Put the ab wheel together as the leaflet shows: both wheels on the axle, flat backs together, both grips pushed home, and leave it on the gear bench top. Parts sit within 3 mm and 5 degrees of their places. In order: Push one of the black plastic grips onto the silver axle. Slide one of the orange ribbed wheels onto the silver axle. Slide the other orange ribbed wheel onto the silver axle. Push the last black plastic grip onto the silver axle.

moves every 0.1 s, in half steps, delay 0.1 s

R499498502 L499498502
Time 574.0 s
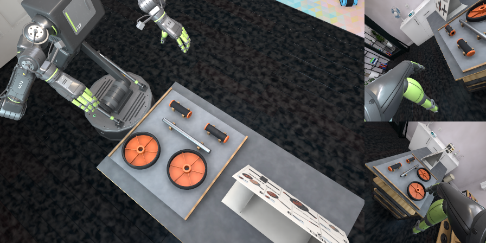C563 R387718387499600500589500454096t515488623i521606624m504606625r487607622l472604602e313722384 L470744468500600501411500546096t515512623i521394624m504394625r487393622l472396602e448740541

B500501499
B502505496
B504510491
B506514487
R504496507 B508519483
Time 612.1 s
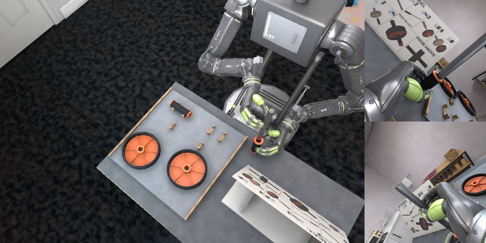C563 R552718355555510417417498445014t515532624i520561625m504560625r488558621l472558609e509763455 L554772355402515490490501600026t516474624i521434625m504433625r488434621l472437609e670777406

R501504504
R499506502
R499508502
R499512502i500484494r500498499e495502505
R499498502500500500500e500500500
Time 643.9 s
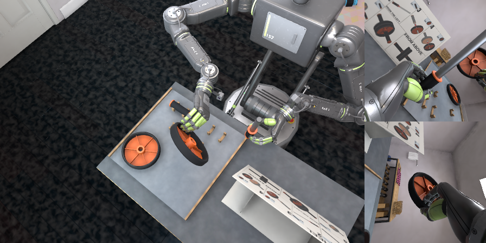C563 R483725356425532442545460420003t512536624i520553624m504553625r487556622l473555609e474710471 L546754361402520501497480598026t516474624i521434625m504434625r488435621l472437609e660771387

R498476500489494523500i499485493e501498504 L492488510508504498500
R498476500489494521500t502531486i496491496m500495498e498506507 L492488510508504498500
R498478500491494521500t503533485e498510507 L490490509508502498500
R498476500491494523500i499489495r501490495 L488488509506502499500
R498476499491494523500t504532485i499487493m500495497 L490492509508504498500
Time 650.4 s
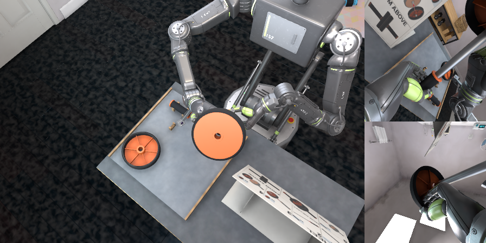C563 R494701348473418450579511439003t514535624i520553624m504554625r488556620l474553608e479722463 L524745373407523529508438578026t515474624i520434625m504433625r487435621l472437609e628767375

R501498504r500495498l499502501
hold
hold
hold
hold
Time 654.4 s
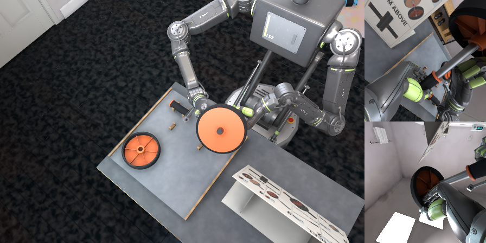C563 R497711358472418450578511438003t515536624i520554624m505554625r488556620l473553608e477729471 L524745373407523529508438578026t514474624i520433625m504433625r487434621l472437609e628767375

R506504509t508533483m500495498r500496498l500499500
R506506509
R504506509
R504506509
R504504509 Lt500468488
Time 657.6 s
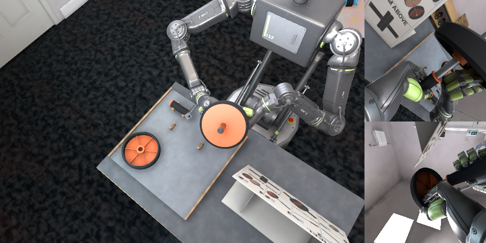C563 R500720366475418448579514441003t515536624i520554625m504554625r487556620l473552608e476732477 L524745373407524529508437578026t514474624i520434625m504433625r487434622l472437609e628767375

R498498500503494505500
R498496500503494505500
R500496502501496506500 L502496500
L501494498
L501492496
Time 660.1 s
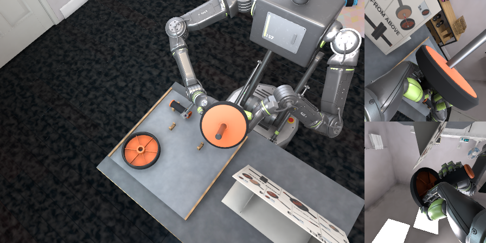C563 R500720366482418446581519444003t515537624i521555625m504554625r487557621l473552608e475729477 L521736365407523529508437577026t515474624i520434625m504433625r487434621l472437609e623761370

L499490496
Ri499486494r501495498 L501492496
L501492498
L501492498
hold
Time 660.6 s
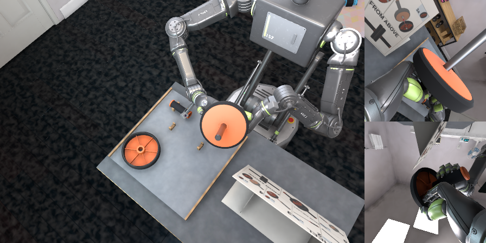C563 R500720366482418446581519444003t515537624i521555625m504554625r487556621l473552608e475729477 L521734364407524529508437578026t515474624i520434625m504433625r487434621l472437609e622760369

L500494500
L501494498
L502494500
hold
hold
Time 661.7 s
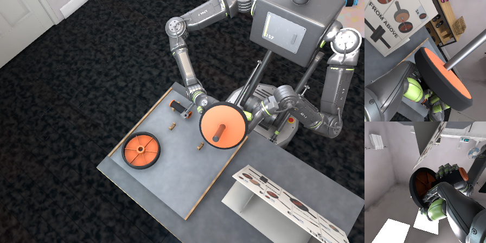C563 R500720366481418446580519444009t514533624i521557625m504557625r487560621l473555608e475730477 L521734364407524529508437577026t516474624i520433625m504433625r487435621l472437609e622760369

Rt500493500i500508500r500507500
Rt500496500l500509501
hold
Rt500501500
Rl500502500
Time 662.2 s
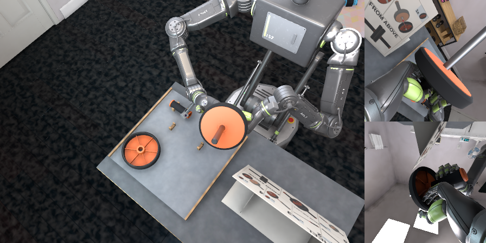C563 R500720366481418446581519444026t515526624i521566625m504567625r487568621l472568610e475730477 L521734364407524529508437577025t516474624i520433625m504433625r487435621l472437609e622760369

Lt499469488
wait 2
R502498501 L502494500
L501492498
R503502503 L501488496
R504504507 L499486494
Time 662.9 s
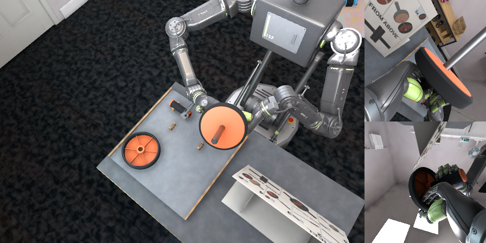C563 R500721366481418446581519444025t515527624i521566625m504567625r487568621l472569609e475730477 L520733363407524529508437577025t516474624i520433625m504433625r487435621l472437609e621759369

R504504509 L498482490t498469488
R502504510 L497480488
R504504507 L497480488
R504504507 L498486490
R503502505 L499490494
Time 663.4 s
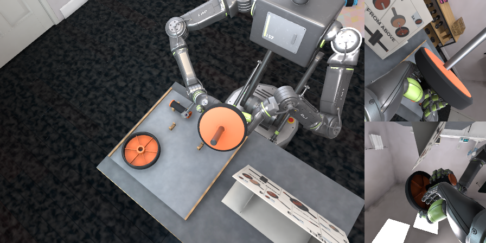C563 R501723368481418446580519444025t515527624i521566625m504567625r487568621l472569609e475731479 L519729360407524529508437577025t516474624i520433625m504433625r487435621l472437609e619756367

R503500503 L500492498
hold
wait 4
L502496501
L504496501
hold
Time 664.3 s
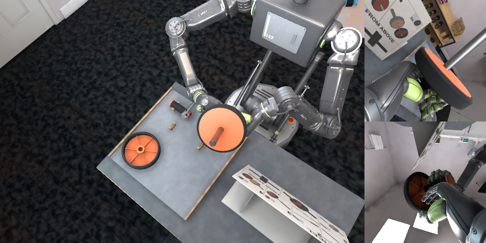C563 R501723368481418446581519444025t515527624i521566625m504567625r487568621l472569609e475731479 L519729359407524529508437577026t516474624i520433625m504433625r487435621l472437609e619756367

hold
Lt497469488m500511496r500502500
R500498502t500496500i500505500m500504500r501504500l500504500
R497498505
R494496508t500496500 L506494500496500501500
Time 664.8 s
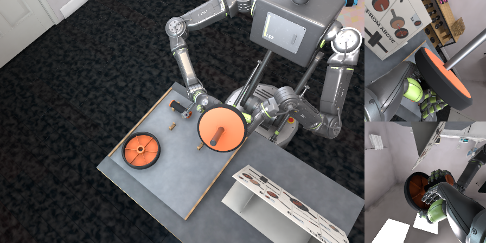C563 R500723368481418446581519444031t515524624i521570625m503570625r488571621l472572610e475731479 L519729359407524529508437577025t514474624i520433625m503433625r487434622l472437609e619756367

R489492513r500501500 L510494498r501504499
R482488517 L512494497
R475488523 L513494495
R468488527 L517494494496498501500
R462486528 L519494493494498501500
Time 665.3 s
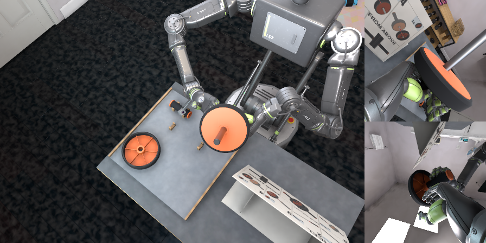C563 R495721372481418445581519444033t515523624i521571625m503571625r488572621l472573609e473728484 L521728358407524528508438578025t514474624i520433625m503433625r487434621l472437609e621756366

R461486526 L521496495492498502500e522500497
R467490523501500498500 L520498497490496502500e524500496
R472492519502502493500 L520498499488494503500
R476494518506504484500 L520498499488494503500
R479496516509504477500 L518498499488496503500
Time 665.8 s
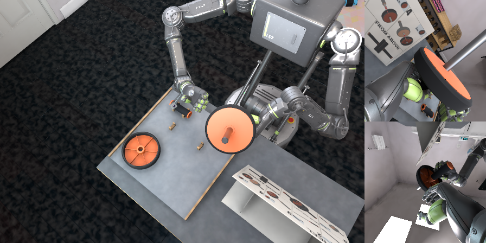C563 R486719378478420444581517443033t515523624i521571625m503571625r488572621l472573609e471725491 L526728356406524523506445583025t514474624i520433625m503433625r487434621l472437609e627757366

R483498513510504473500 L519502501488496503500
R482500509512506472500 L519504501486494503500
R484500508512506472500 L519504503486494503500
R485498508512504472500 L517504504488494501500
R485498506512504472500 L517506504488494501500
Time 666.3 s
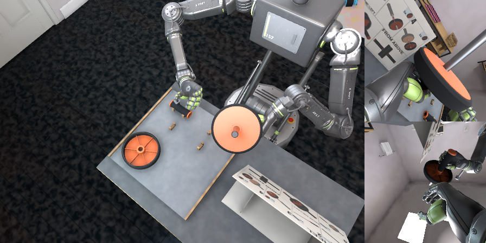C563 R479720380457434439581502441033t515523624i521571625m503571625r488572621l472573609e471726497 L531730356404524516503454589025t514474624i520433625m503433625r487434622l472437609e633759368

R485500506510506473500e499492511 L516506504488494503500
R483500504510506475500e499492511 L516508504488496503500
R482500502512504474500 L517506504486496503500t500469488
R484500502512504472500 L517508504486494503500
R484500502510506473500 L517506504488494503500
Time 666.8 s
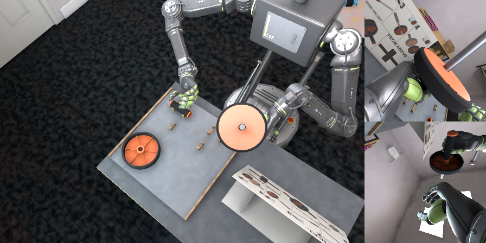C563 R474722381440454435577489437033t515523624i521571625m503571625r488572621l472573609e471724501 L535733356403524508499464593026t514474624i520433625m503433625r487434622l472437609e638763371

R484502502512506472500 L517508502490494501500
R484502502512506472500 L517506502490496502500
R484500502510504475500 L517508502490496502500
R484500500510504475500 L517510502490496502500
R484502500512506472500 L517510502492496502500
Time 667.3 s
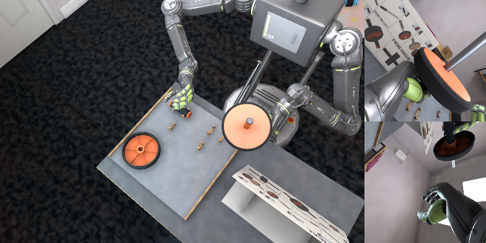C563 R468723381428478435569477432033t515523624i521571625m503571625r488572621l472573609e471722502 L539736356403523501495473596026t514474624i520434625m503433625r487434622l472437609e644765374

R484502502512506472500 L517510502492496502500
R484504502512504472500 L517512502492496502500t502469488
R482504501512504472500e497474497 L517512502492498502500
R481506499512506472500 L517514502492498500500
R481508499512506472500 L517514502492496500500e526504512
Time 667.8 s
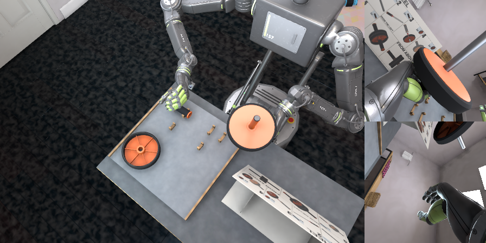C563 R463726381422504437559468426034t515523624i521571625m503571625r488572621l472573609e470717502 L543739356402521497493479598026t514474624i520434625m503433625r487434622l472437609e651768378

R484512500512506472500 L516514500492496502500e526504514
R482514501510506475500 L518516499490496502500e529506517
R482518501510504475500 L519516501490496502500e528508520
R479518499512504472500 L517516504492496502500
R477518500512506472500 L515516502492496502500
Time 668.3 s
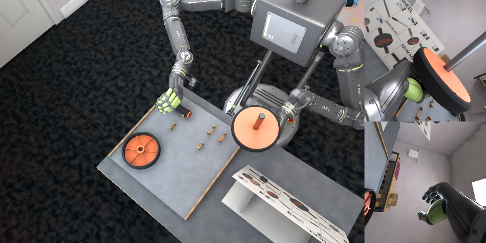C563 R458732380424530443546463419034t515523624i521571625m503571625r488572621l472573609e470712501 L547744356402520492489487599026t514474624i520434625m503433625r487434622l472437609e658769383

R479520499512506472500 L513516503492496502500
R479524497512504472500 L513518503492496502500
R479524497512504472500 L513518503492496502500
R479526499512506472500 L513518503492496502500
R477526500510506475500 L513518503492496502500
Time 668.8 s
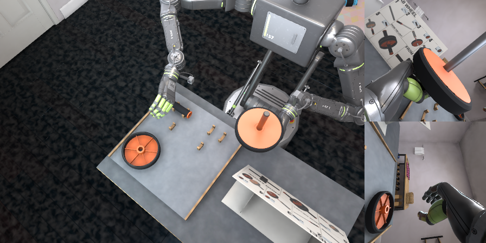C563 R452740380432555451532462413034t515523624i521571625m503571625r488572621l472573609e470707498 L550750356402517487486494599026t514474624i520434625m503433625r487434622l472437609e663772389

R477528500510504475500 L511518501492496500500t503468488r500504499
R479528497512504472500 L509518502492498500500
R481528497512506472500 L509518502492498502500e511504518
R480528495512506472500 L508518500492496502500e509506518
R481530497512504472500 L506518500
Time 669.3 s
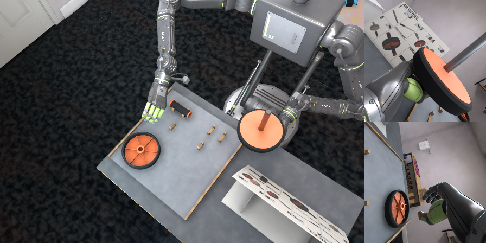C563 R446749379447575461518465408034t515523624i521571625m503571625r488572621l472573609e470699492 L552755356403515483483501599026t514474624i520434625m503433625r487434622l472437609e666774395

R483528496510504475500 L504516501498498500500
R487524499509504479500 L506512500
R489514499506504484500e517458454 L506508500498500500500
R488508493503506489500e501510479 L506506500
R489512497505506488500e482574511 L504506501
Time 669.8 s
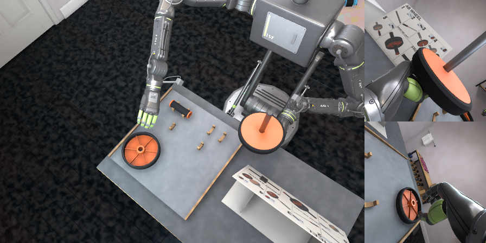C563 R442756378461586468509469405034t515523624i521571625m503571625r488572621l472573609e473691483 L553760356403515482482503598026t514474624i520434625m503433625r487433622l472437609e668775399

R487522505510504481500e482584511 L502510501
R481526505510502475500e494562491 L502516501
R483528496510502473500e502550475 L504518501498498500500t504468488r500505499
R486530493510504473500 L504518501
R486530495510504475500 L504518501
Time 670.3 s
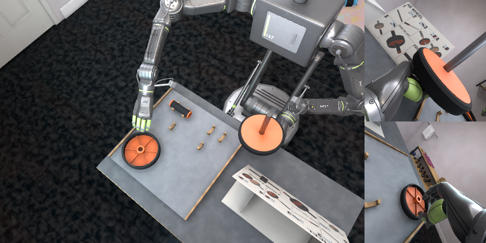C563 R438763378479595477500477403034t515523624i521571625m503571625r488572621l472573609e472708480 L554764356403514481481504598026t514474624i520434625m503433625r486434622l472437609e668776402

R486528495509504477500 L504518501
R487524497508504482500 L502514501
R492518500507504486500 L502510501
R496510501506502490500 L502506501
R498506500502502493500 L502502501498500500500
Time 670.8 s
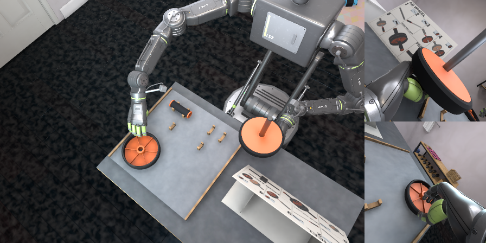C563 R435770377496599485493485401034t515523624i521571625m503571625r488572621l472573609e475714471 L554769355403514481481504598026t514474624i520434625m503433625r486434622l472437609e669777405

hold
hold
hold
hold
R500498502
R500500502 L500496502
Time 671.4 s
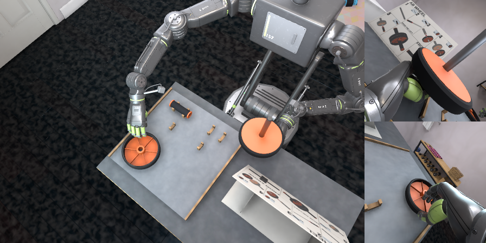C563 R435771377498599486492486401034t515523624i521571625m503571625r488572621l472573609e475715470 L554769355403514481481505598026t514474624i520434625m503433625r486434622l472437609e669777405

R502504501 L500498502
R502506501 Lr501505498
R502506501 L502500500502500500500
R503508503
R501510504 L502500500
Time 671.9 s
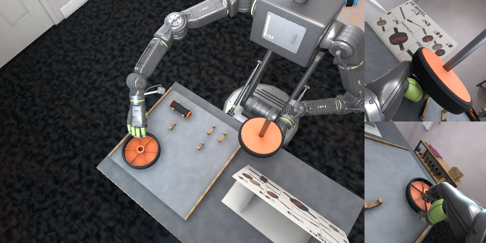C563 R435773377498599486492486401034t515523624i521571625m503571625r488572621l472573609e475716470 L554770355403514481481504598026t515474624i520434625m503434625r486434622l472437609e668777405

R501510504 L500500502500500498500
R502510501 L500500502
R504508501 L500500502
R503508503 L500500502501500498500
R503508503 Le499496490
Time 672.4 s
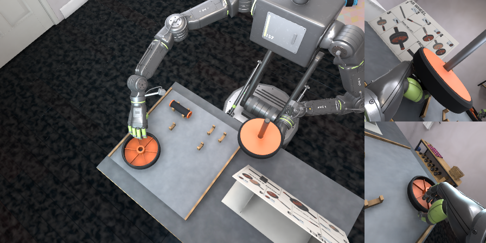C563 R435776377498599486492486401034t515523624i521571625m503571625r488572621l472573609e476718469 L554771355403516481481504598026t515474624i520434625m503434625r487435621l472437609e668777405

R501510504502500500500 L500498500
R502510501 L502500500
R502510501 L502500500
R502508501
R501508504 L502500501501500498500
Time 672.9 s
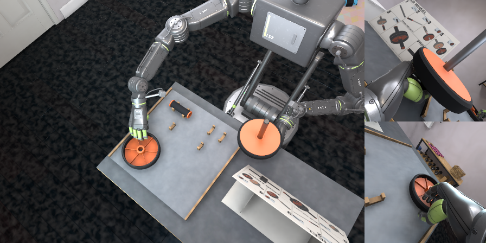C563 R435780377498599487492487401034t515523624i521571625m503571625r488572621l472573609e476720468 L554771355403517481481504598026t515474624i520434625m503434625r487435621l472437609e668777404

R501506504
R502504501 L500498502
R502502501
hold
L502496500
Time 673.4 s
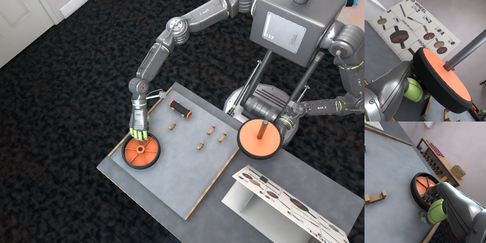C563 R435782377498599487492487401034t515523624i521571625m503571625r488572621l472573609e476721468 L554772355403518481481503598026t515474624i520434625m503434625r487435621l472437609e668777404

R502498501
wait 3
Rt500505500i500496500m501495500r500495500l500495500 L500498502
hold
Rt500505500i500496500m500495500l500495500 L501500504
Rt500504500i500496500m500495500r500495500l501494500
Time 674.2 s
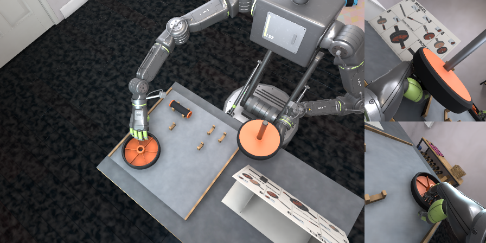C563 R435782377498599487492487401026t515527624i521568625m504567625r488567621l472569610e476721468 L554772355403518481481503598026t515474624i520434625m503434625r487435621l472437609e668777404

Rt500504500i500496500m500495500r500495500l501494500 L502500501
Rt500504500i500496500m500495500l500494500
Rt500504500i500496500m500495500r500495500l500499500 L502502501
Rt500504500i500496500m500495500r500495500
Rt500504500i500496500m500495500r500495500
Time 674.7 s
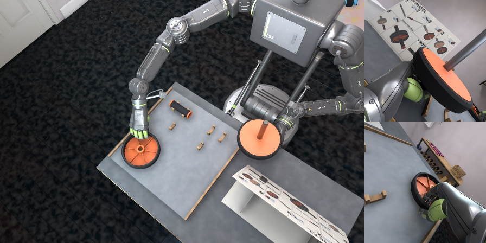C563 R435782377498599487492487401014t515532624i521562625m504560626r488561622l473563610e477721468 L554772355403517481481503598026t515474624i520434625m503434625r487435621l472437609e668777404

Rt500504500i500496500m500494500r500495500
Rt500504500i500496500m500494500r500495500
Rt500502500i500495500m500499499r500500499
Rt500500499i500497500r500501500
Rt501514496i499495498m500495498r500498499l500498499
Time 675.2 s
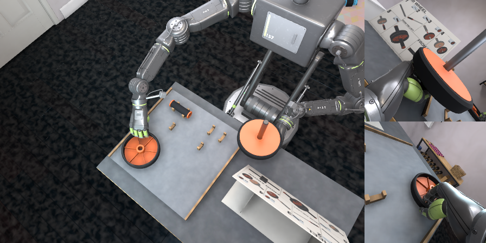C563 R435782377498599487492487401006t515535625i521557626m504555626r488556621l473564610e477721468 L554772355403517481481503598026t515474624i520434625m503434625r487435621l472437609e668777404

Rt503526489i499488495m500491497r500498499
Rt503528488i499487494r500497499
Rt502524490i500488495m501492496
Rt502524490m501491496
hold
R502494501498500500500r501497499 Lt501468488r501504499
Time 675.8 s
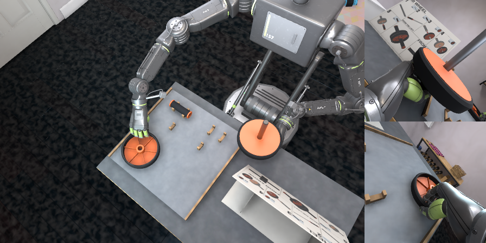C563 R435782378498599487492487401003t516537624i522557625m504554626r487556621l473562609e477721468 L554772355403517481481503598026t515474624i520434625m503434625r487435621l472437609e668777404

R502492501497500503500
R501486504495500503500
R503478503491500504500
R503472503489500505500
R503468503487500505500e489486532
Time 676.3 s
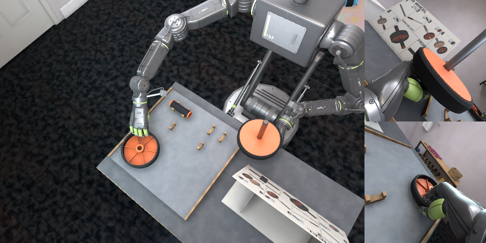C563 R435778378495598480492480402003t516538624i522558626m503554626r488556622l473562609e474720473 L554772355403518481481503598026t515474624i520434625m503434625r487434621l472437609e668777404

R505464503485500506500t501526488i498484493m501489494e487484530
R509460502485500506500t501529486i498481492m501488493r500496498
R515462502487500505500t501531485i498479491m502487493r500495498
R517464502487500505500t501530485m502487492
R515470502489500505500i500478490
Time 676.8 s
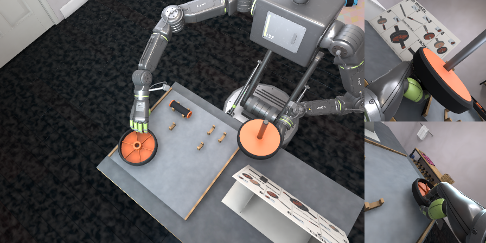C563 R438769378490594469494468406001t517540623i516560626m503553626r488553621l473562609e471716482 L554772355403518481481503598026t515474624i520434625m503434625r487434622l472437609e668777404

R513474503492500502500i504477490
R511480503494498501500
R509486502t499529486m503487493
hold
hold
